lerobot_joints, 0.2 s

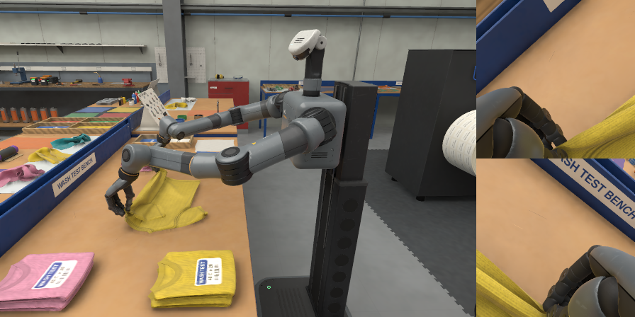R joints 55 50 -57 82 54 -68 49, 691 -224 73, -19 2 -98, 98 -8 -20, 0, tips 16 48 120, 24 54 124, 6 58 125, -13 51 121. L joints 65 38 -63 68 58 -64 40, 726 151 73, -20 1 -98, -98 8 20, 0, tips 19 -44 121, 25 -59 125, 6 -56 124, -13 -51 121. Torso joints 650. Base. Camera 375 1086 606, -5 -94 -35, -100 5 1
{"right_j1.pos": 55.3, "right_j2.pos": 49.6, "right_j3.pos": -56.8, "right_j4.pos": 82.4, "right_j5.pos": 53.9, "right_j6.pos": -68.4, "right_j7.pos": 48.6, "right_grip.pos": 0, "right_thumb_x.pos": 16.4, "right_thumb_y.pos": 47.8, "right_thumb_z.pos": 119.8, "right_index_x.pos": 24.1, "right_index_y.pos": 54.0, "right_index_z.pos": 123.6, "right_middle_x.pos": 5.6, "right_middle_y.pos": 58.3, "right_middle_z.pos": 124.9, "right_ring_x.pos": -12.9, "right_ring_y.pos": 51.2, "right_ring_z.pos": 121.1, "left_j1.pos": 64.5, "left_j2.pos": 38.2, "left_j3.pos": -62.9, "left_j4.pos": 68.5, "left_j5.pos": 58.5, "left_j6.pos": -64.4, "left_j7.pos": 40.3, "left_grip.pos": 0, "left_thumb_x.pos": 18.6, "left_thumb_y.pos": -43.6, "left_thumb_z.pos": 121.2, "left_index_x.pos": 24.6, "left_index_y.pos": -59.4, "left_index_z.pos": 125.1, "left_middle_x.pos": 5.6, "left_middle_y.pos": -56.1, "left_middle_z.pos": 124.5, "left_ring_x.pos": -12.9, "left_ring_y.pos": -51.3, "left_ring_z.pos": 121.1, "t1.pos": 649.7, "forward.pos": 0.0, "left.pos": 0.0, "turn_left.pos": 0.0}

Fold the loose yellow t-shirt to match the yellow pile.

{"right_j1.pos": 56.3, "right_j2.pos": 45.3, "right_j3.pos": -57.9, "right_j4.pos": 74.0, "right_j5.pos": 53.2, "right_j6.pos": -64.3, "right_j7.pos": 45.8, "right_grip.pos": 0, "right_thumb_x.pos": 20.5, "right_thumb_y.pos": 67.7, "right_thumb_z.pos": 108.8, "right_index_x.pos": 23.5, "right_index_y.pos": 39.8, "right_index_z.pos": 117.0, "right_middle_x.pos": 5.6, "right_middle_y.pos": 47.4, "right_middle_z.pos": 119.5, "right_ring_x.pos": -13.1, "right_ring_y.pos": 51.6, "right_ring_z.pos": 121.1, "left_j1.pos": 66.0, "left_j2.pos": 32.3, "left_j3.pos": -63.9, "left_j4.pos": 57.3, "left_j5.pos": 58.9, "left_j6.pos": -60.1, "left_j7.pos": 36.2, "left_grip.pos": 0, "left_thumb_x.pos": 21.6, "left_thumb_y.pos": -68.6, "left_thumb_z.pos": 108.1, "left_index_x.pos": 22.6, "left_index_y.pos": -39.0, "left_index_z.pos": 116.5, "left_middle_x.pos": 5.6, "left_middle_y.pos": -46.4, "left_middle_z.pos": 119.5, "left_ring_x.pos": -13.1, "left_ring_y.pos": -52.0, "left_ring_z.pos": 121.1, "t1.pos": 649.7, "forward.pos": 0.1, "left.pos": 0.0, "turn_left.pos": 0.0}
